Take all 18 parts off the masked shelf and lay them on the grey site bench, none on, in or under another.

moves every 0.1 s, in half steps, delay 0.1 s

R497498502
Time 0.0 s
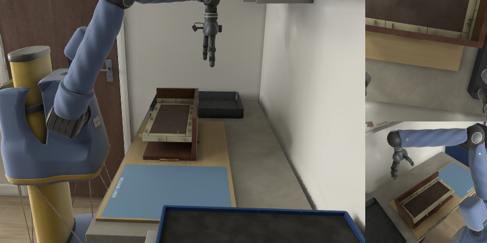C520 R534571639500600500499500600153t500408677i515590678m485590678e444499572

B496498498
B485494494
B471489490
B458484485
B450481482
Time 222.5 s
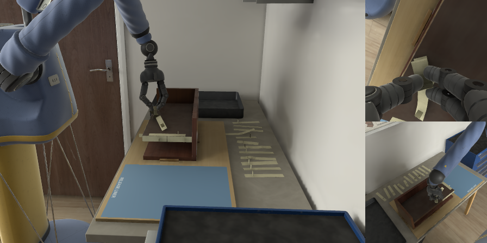C520 R470622616508597477593500536001t500485675i515506677m485510676e444480545

R499498506
hold
hold
hold
R500494503
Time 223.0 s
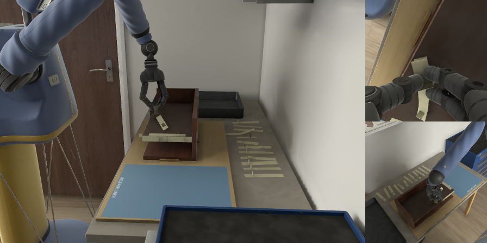C520 R470622617508597477593500536001t500485675i515506677m485510676e444480546

R502490503
R506484501
R507478500
R508476501
R508474501
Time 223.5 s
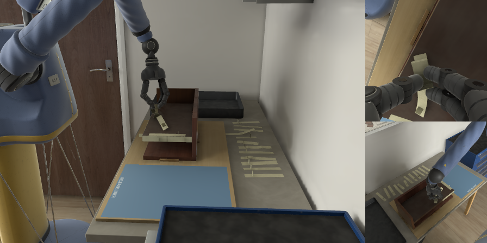C520 R472619617509597478593500536001t500485675i515506677m485510676e443479545

R508474501e488486501
R509474503
R508474504
R508476501
R506482501
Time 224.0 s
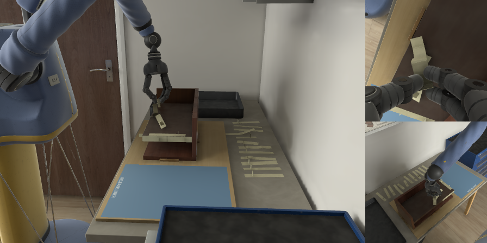C520 R475612617508597478593500536001t500485675i515506677m485510676e440475544

R503488500
hold
hold
R498498504
hold
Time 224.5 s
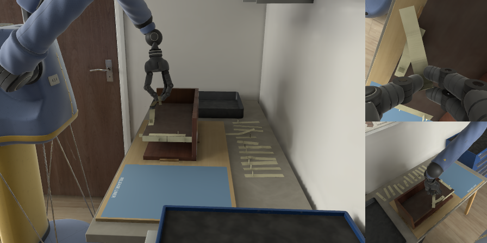C520 R476610616508597478593500536001t500485675i515506677m485510676e439474544

hold
hold
R497500502
R497502502
R498508504
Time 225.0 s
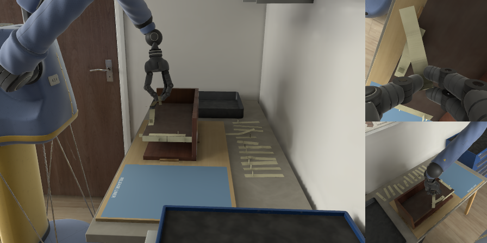C520 R476610616508597478593500536001t500485675i515506677m485510676e439475544

R498512504
R498512504
R497512502
R497512502
R498514504
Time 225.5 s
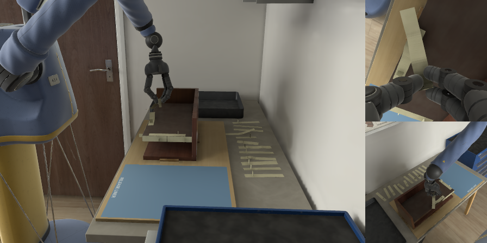C520 R475613617508597477593500536001t500485675i515506677m485510676e441477544

R498514504
R498514504e506508505
R497514502
R497512502
R497508502
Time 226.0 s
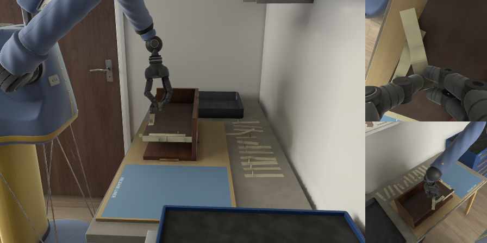C520 R475618617508597477593500536001t500485675i515506677m485510676e443479546

R497504502
hold
hold
hold
hold
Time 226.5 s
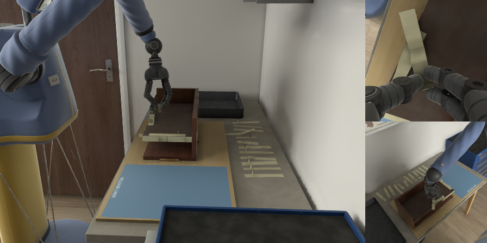C520 R475619617509597477593500536001t500485675i515506677m485510676e444480546

R500498503
hold
hold
hold
hold
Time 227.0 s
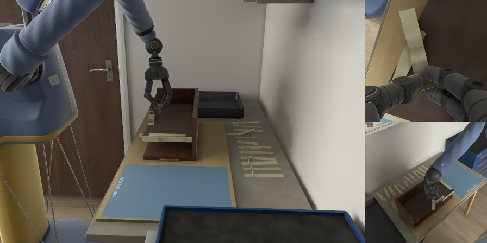C520 R475619617508597477593500536001t500485675i515506677m485510676e444480546

hold
hold
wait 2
R498498504
R497498507
R497498509
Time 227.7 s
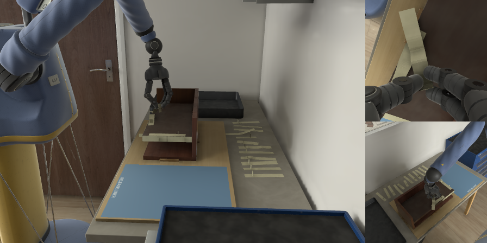C520 R475619617509597477593500536001t500485675i515506677m485510676e444480546

R496498512
R496500512
R498500514
R498498514
R497498517t500505499m500499500
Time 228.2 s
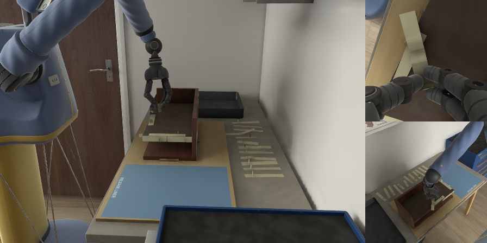C520 R475620620508597477593500536001t500484675i515505678m485510676e444480548

R499500516t500506498i500494497m500498500
R498500514t500505498i500495498m500499500
R498498511t500504498
hold
R498498504
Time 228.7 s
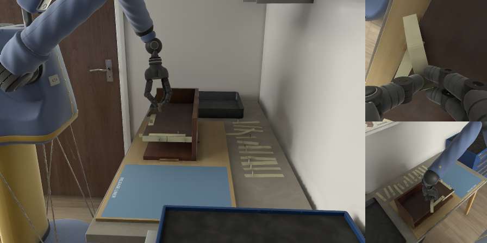C520 R475620623508597477593500536001t500485675i515506678m485510676e445481551

hold
hold
hold
hold
hold
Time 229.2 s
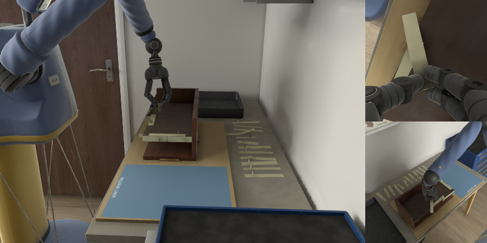C520 R475620623509597477593500536001t500485675i515506678m485510676e445481551

hold
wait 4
R498496504
R497494507
R498494511
R499492516
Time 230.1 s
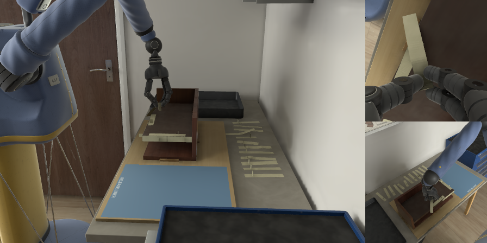C520 R475619624509597478593500536001t500485675i515506678m485510676e445480552

R500492517e499496516
R498492518
R497490517
R499490516
R500492514
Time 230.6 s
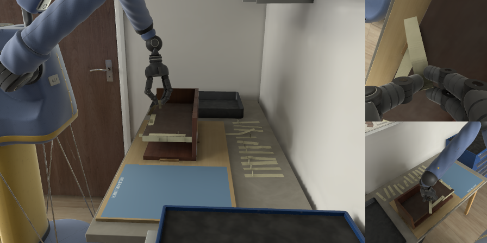C520 R475617628509597477593500536001t500485675i515506678m485510676e445479556

R500492517
R499494520
R499496520
R501496519
R501496519
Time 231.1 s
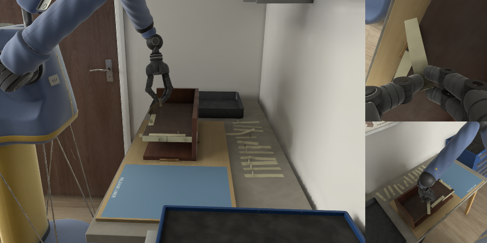C520 R475617632508597477593500536001t500485675i515506678m485510676e445479558

R501496519
R500496517
R500498517
R500498517
R499498513e500498514
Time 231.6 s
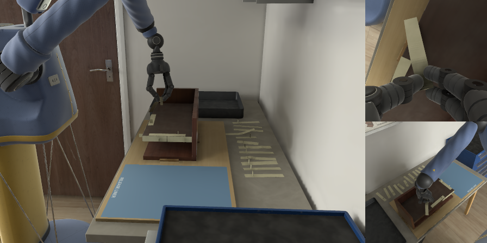C520 R476616636508597477593500536001t500485675i515506678m485510676e446480562

R500496510e498498511
R499496506
hold
hold
hold
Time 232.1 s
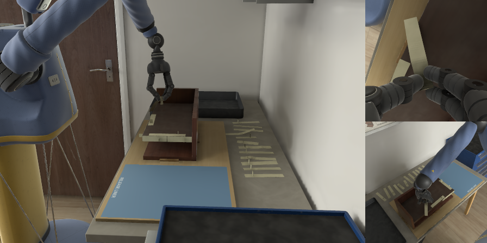C520 R476616638509597477593500536001t500485675i515506678m485510676e445479564

R501490502
R506478501
R516460499
R524446496499498498500
R530432491499496498500e472468491
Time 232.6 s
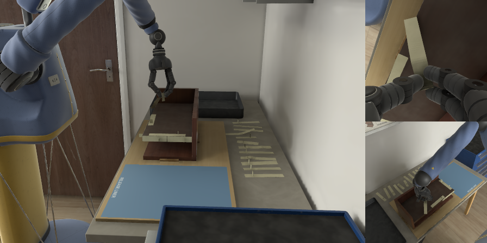C520 R479610637509597478593500536001t500485675i515506678m485510676e444477563

R535426488499494498500e468464488
R539426483499490496500e467466484
R544430476498488494500e469468480
R546434468499488491500e470472477
R550440463498488490500e471474472
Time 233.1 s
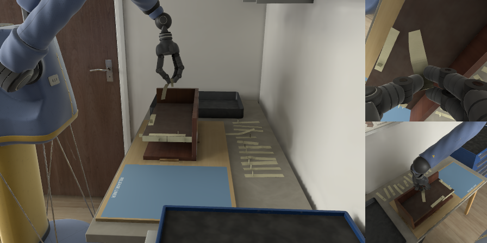C520 R492590630515597478589496545001t500485675i515506678m485510676e433466557

R551448457498486487500t500505498i500494497e473478468
R552454452498486487500t500504498e475482464
R551462447497488485500t500505498m500498499e480486460
R553470443496488483500t500504498m500499499e485492457
R554480441496488483500t500505498m500498499e487496453
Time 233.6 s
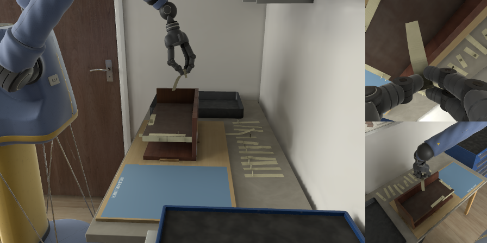C520 R505579618527594479583488554001t500485675i515505678m485510676e427462549

R553484436496486483500t500507497i500493497e487502450
R552492435497486485500m500497499e491506448
R551498433495488486500e498510448
R551504433496488488500e502514450
R549510434496488491500e503518449
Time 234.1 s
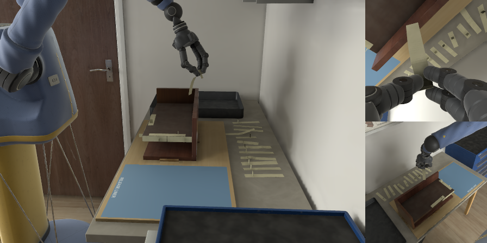C520 R520577600541589481574480564001t500485675i515506678m485510676e424462536

R549514434495488493500e506522449
R546516434495488493500e520540437
R546520434495490496500e529556426
R546526434496490501500e524552437
R548526432498490504500e526556440
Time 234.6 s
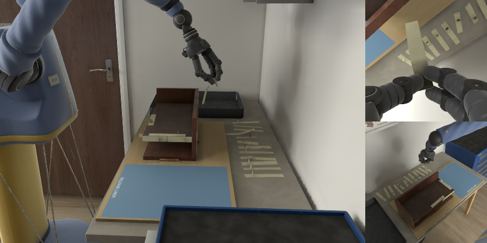C520 R534583581546587482566480573001t500485675i515506678m485510676e426470521

R546526436496490505500e528562439
R545530435496490508500
R544534437497490509500
R544534440498490511500e530562459
R543538439498490511500e533568463
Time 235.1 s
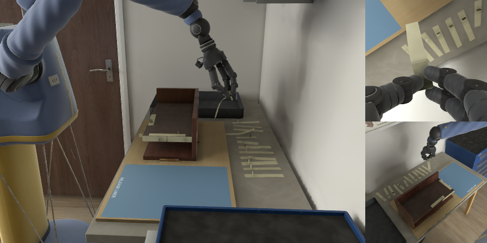C520 R546592563541590484560487579001t500485675i515506678m485510676e432483508

R543542436498490514500e530554479
R543542439498488514500e529546492
R543540443499488513500e536562485
R540544443499490513500e538566488
R540548443498490511500
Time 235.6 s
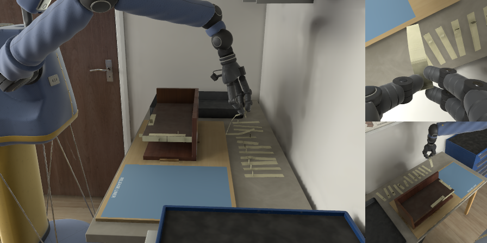C520 R558604546530595488552495585000t500485675i515506678m485510676e440498502

R540552445497490509500
R539552448497490507500e533560502
R536552450499490506500e533572494
R536558450500490503500e531568495
R537560455498492501500
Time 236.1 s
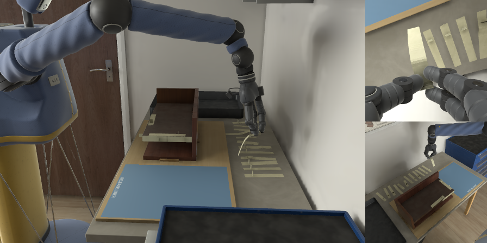C520 R570621529522597490543500590000t500485675i515506678m485510676e450515501

R536562460500494500500e530570501
R534562469499496498500e530576501
R531562474
R527556483
R525554490
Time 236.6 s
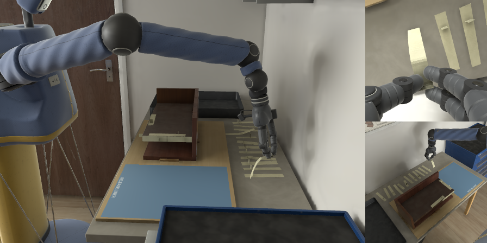C520 R579637521522597490540501592000t500485675i515506678m485510676e455528502

R519550496
R517546500
R518544502
R516540501
R513534501e516552513
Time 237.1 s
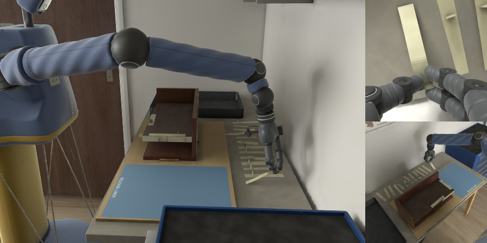C520 R584651519522597490540501592000t500485675i515506678m485510676e460538506

R508526501
R506520501
R504508502
R500504503
hold
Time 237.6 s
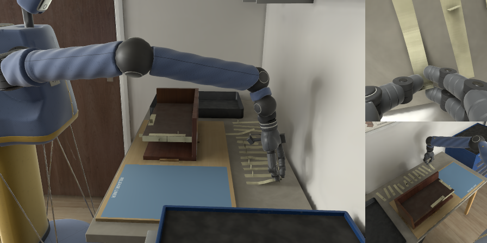C520 R587657519522597490540501592000t500485675i515506678m485510676e463546508

R498498501
hold
hold
hold
hold
R497494502
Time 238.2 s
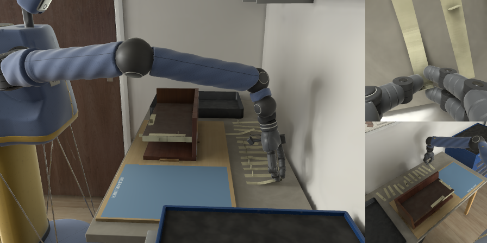C520 R587658519522597490540501592000t500485675i515506678m485510676e463546508

hold
hold
hold
Rt500505497i500495497m500500499
Rt500496500i500507500m500508501
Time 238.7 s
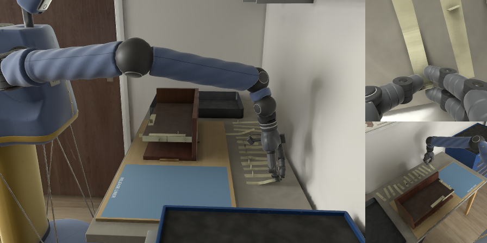C520 R587657519522597490540501592000t500485675i515506678m485510676e463546508

Rt500487501i500513499m500517502
Rt500483502i500521500m500518502
Rt500481503i500524502m500516501
Rt500480504i500532505m500508501
Rt500488501i500515502
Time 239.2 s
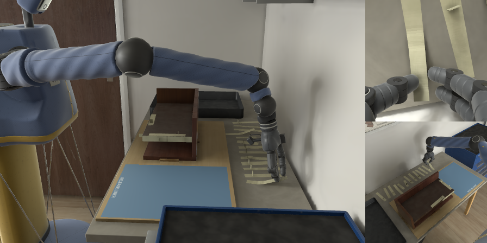C520 R587657519522597490540501592028t500473675i515519676m485527678e463546508

Rt500494501i500504501
Ri500497500
Rt500501500
Rt500503500
Rt500504500
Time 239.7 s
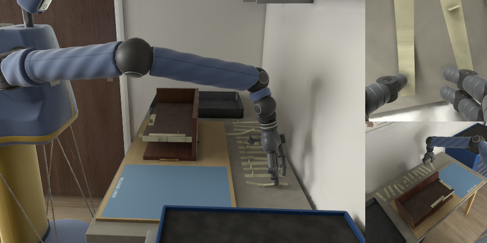C520 R587657519522597490540501592047t500462677i515531678m485531678e463546508

Rt500504500
Rt500504499
Rt500503499
Rt500503499
Rt500502500
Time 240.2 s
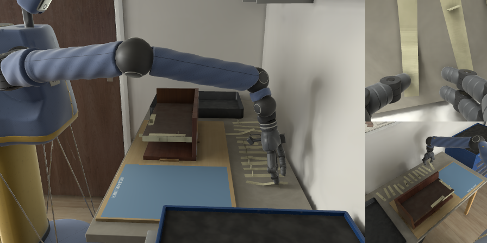C520 R587657519522597490540501592042t500467677i515531678m485531678e463546508

hold
hold
hold
R497492502
R497490502
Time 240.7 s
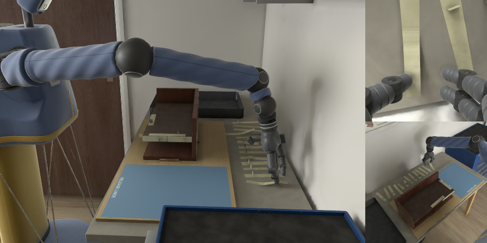C520 R587657519522597490540501592040t500469677i515531678m485531678e463546508

R498484501
R498482501
R497480502
R497482502t500499500
R498484501
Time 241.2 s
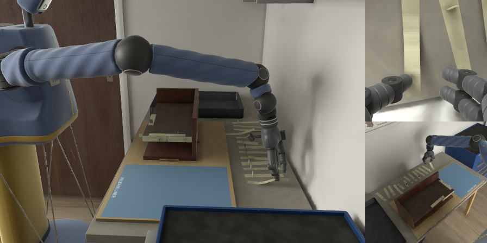C520 R587653519522597490540501592040t500469677i515531678m485531678e462544508

R498488501
hold
hold
R497496502
hold
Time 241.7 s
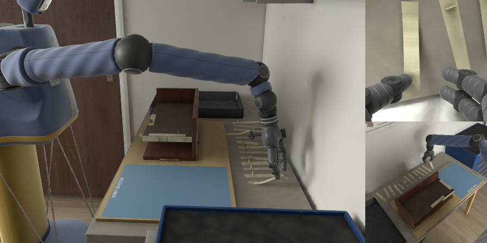C520 R587652519522597490540501592041t500468677i515531678m485531678e462543508

hold
R500490503501498494500
R500484503500494490500
R501472502500490483500
R503462505499486474500
